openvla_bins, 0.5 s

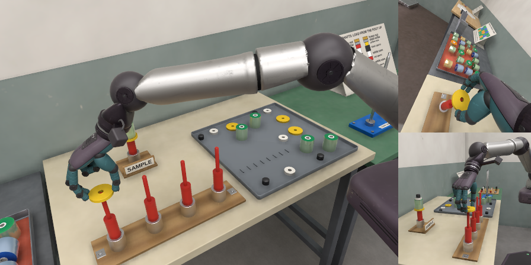R -219 126 637, 9 86 51, -98 17 -11, 48, tips 14 12 124, 24 75 125, 6 75 125, -10 41 60, -22 40 55. Base. Camera 628, -7 -84 -53

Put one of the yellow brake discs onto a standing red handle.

130 150 141 128 128 128 89 128 128 128 128 128 128 128 128 128 128 128 128 128 128 128 128 128 128
